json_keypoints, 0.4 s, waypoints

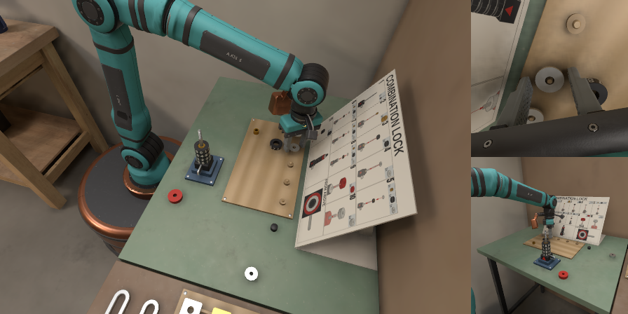R 625 -224 27, 0 0 -100, -96 -27 0, 44. Camera 406 -769 655, 4 63 -78, 100 -6 0
{"arm": {"points": [624.5, -223.8, 147.3, 655.7, -214.8, 27.4, 593.7, -232.5, 27.3]}}

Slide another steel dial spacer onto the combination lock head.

{"arm": {"points": [624.7, -224.2, 150.3, 648.0, -217.2, 30.3, 601.4, -230.7, 30.3]}}
